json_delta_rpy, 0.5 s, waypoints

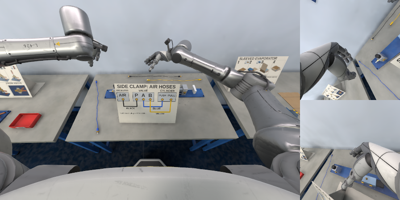R 710 13 320, -27 77 -58, 96 17 -21, 104, tips 9 -10 133, 25 112 135, 6 113 135, -11 113 131. L 619 303 407, 0 42 -91, -100 0 0, 42, tips 14 -22 134, 25 -80 136, 6 -80 135, -11 -81 131. Base. Head 0 53. Camera 131 1 714, 59 0 -80, 0 -100 0

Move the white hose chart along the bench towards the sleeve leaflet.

{"right": {"position": {"x": -28.0, "y": 16.7, "z": 2.6}, "rotation": {"roll": -27.5, "pitch": 6.9, "yaw": 8.6}, "thumb": {"thumb_x": 0.0, "thumb_y": 0.1, "thumb_z": 0.0}, "index": {"index_x": 0.0, "index_y": -0.1, "index_z": 0.0}, "middle": {"middle_x": 0.1, "middle_y": -0.1, "middle_z": 0.0}, "ring": {"ring_x": -0.1, "ring_y": -0.1, "ring_z": 0.0}}, "left": {"position": {"x": 0.4, "y": 0.5, "z": -0.2}, "thumb": {"thumb_x": -0.2, "thumb_y": 0.0, "thumb_z": -0.1}, "index": {"index_x": 0.0, "index_y": -0.2, "index_z": 0.0}, "middle": {"middle_x": 0.0, "middle_y": -0.1, "middle_z": 0.0}, "ring": {"ring_x": 0.0, "ring_y": 0.2, "ring_z": 0.0}}}
